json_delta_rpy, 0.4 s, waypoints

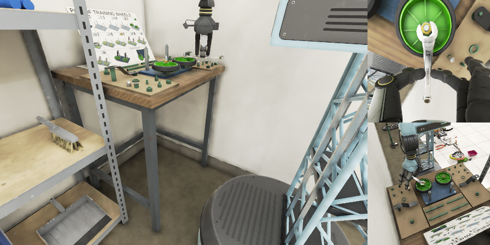R 513 -295 875, 2 -8 -100, 40 -91 8, 9, tips 0 -19 159, 30 94 176, 0 14 161, -30 94 176. Base. Camera 146 586 1012, 40 -78 -49, -88 -48 3

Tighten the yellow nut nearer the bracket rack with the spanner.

{"arm": {"position": {"x": -1.1, "y": 6.2, "z": 0.4}, "rotation": {"roll": 0.0, "pitch": 0.0, "yaw": -3.4}, "grip": 0.00, "thumb": {"thumb_x": 0.0, "thumb_y": 8.9, "thumb_z": -4.7}, "index": {"index_x": 0.0, "index_y": 0.7, "index_z": -0.5}, "middle": {"middle_x": 0.0, "middle_y": -16.6, "middle_z": -10.5}, "ring": {"ring_x": 0.0, "ring_y": 0.7, "ring_z": -0.5}}}
